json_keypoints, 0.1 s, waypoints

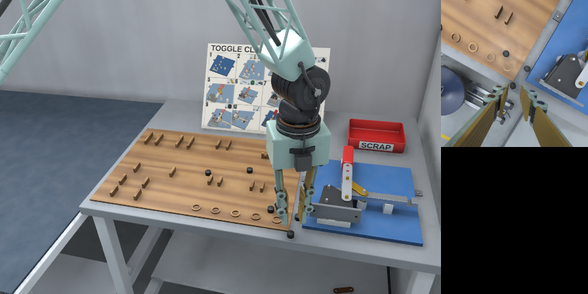R 175 -736 70, 0 0 -100, -19 -98 0, 30. Base. Camera -472 -406 744, 81 -20 -55, -28 -96 -6
{"arm": {"points": [174.6, -735.6, 189.7, 179.5, -711.3, 69.7, 170.2, -760.3, 69.8]}, "base": [0.0, 0.0, 0.000]}

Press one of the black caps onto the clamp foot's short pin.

{"arm": {"points": [172.8, -731.0, 163.0, 177.3, -706.7, 43.0, 168.8, -755.9, 43.1]}, "base": [0.0, -0.1, 0.001]}
